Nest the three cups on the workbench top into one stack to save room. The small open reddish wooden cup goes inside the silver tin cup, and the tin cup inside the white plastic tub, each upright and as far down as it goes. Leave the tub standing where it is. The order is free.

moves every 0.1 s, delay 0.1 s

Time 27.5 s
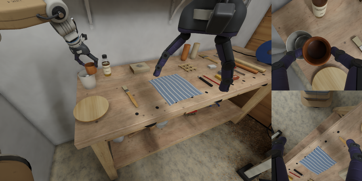C540 R531534305500600500409500541126t500426646i500574647e552479240 L434571396507591540599500483056t500537646i500464647e408507318

L476505510500500498500
L475508511500499498500
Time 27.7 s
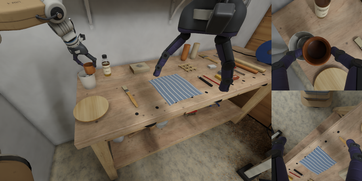C540 R531534305500600500409500541126t500426646i500574647e552479240 L430572398508591540599499483056t500537646i500464647e407509318

L483514507
L492519502500500499500
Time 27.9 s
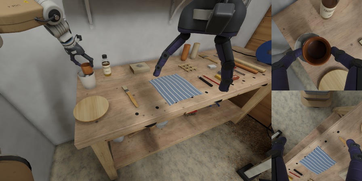C540 R531534305500600500409500541126t500426646i500574647e552479240 L425575401509591539599497484056t500537646i500464647e407511319

L498520499
L499518498
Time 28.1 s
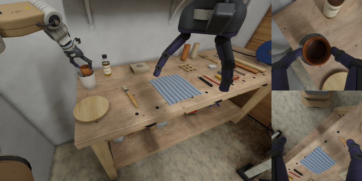C540 R531534305500600500409500541126t500426646i500574647e552479240 L424580401510591539599496484056t500537646i500464647e406514320

L499515497
L499510498
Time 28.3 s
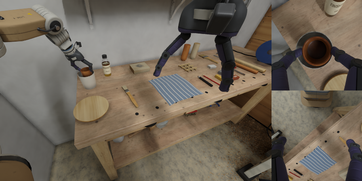C540 R531534305500600500409500541126t500426646i500574647e552479240 L423584401510591539599496484056t500537646i500464647e404516320

hold
L500501498
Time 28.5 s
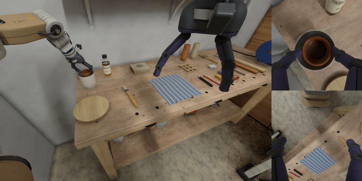C540 R531534305500600500409500541126t500426646i500574647e552479240 L423585401510591539599496484056t500537646i500464647e404516320

L500501498500500501500
hold
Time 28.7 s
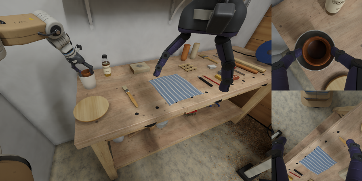C540 R531534306500600500409500541126t500426646i500574647e552479240 L423585401510591540599496484056t500537646i500464647e404516320

hold
hold
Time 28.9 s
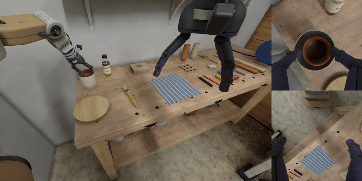C540 R531534306500600500409500541126t500426646i500574647e552479240 L423585401510591540599496484056t500537646i500464647e404516320

hold
hold
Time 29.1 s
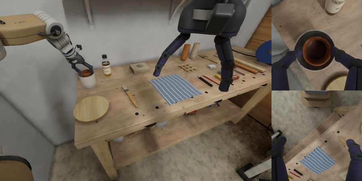C540 R531534306500600500409500541126t500426646i500574647e552479240 L423585401510591540599496484056t500537646i500464647e404516320

hold
Lt500496500i500507499
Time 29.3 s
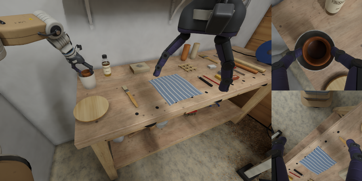C540 R531534306500600500409500541126t500426646i500574647e552479240 L423585401511591540599496484056t500537646i500464647e404516320

L500500498t500498500i500502500
Lt500501500i500499500
